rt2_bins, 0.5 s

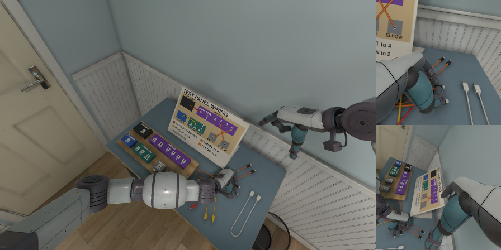R 603 -376 431, 1 0 -100, 77 64 1, 85, tips 22 -14 152, 22 129 153, 9 54 93. L 572 -346 6, -4 -62 -78, -99 10 -3, 1, tips 26 -42 133, 27 -71 136, 9 -56 79. Base. Camera 233 -125 910, 60 9 -80, 18 -98 3

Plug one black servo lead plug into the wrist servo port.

0 128 128 128 128 128 128 111 128 137 129 128 113 129 128 128 128 129 137 172 128 128 128 255 129 121 124 130 135 123 128 128 128 128 128 128
